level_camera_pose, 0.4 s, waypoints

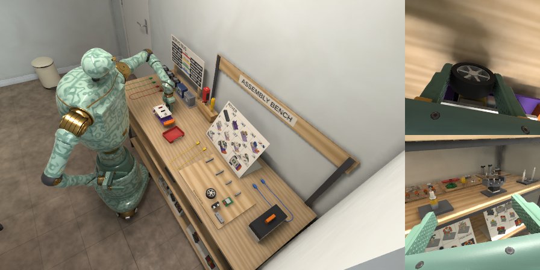R -395 1299 738, 100 7 6, 7 -19 -98, 110. L -155 1136 1299, 1 100 1, 55 0 -83, 58. Base. Camera 2033, 7 74 67, 100 -9 0
R401825434600507506507481402110 L461784575501600501555500417058 B500500500

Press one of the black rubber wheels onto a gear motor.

L459784574501600501555500417048
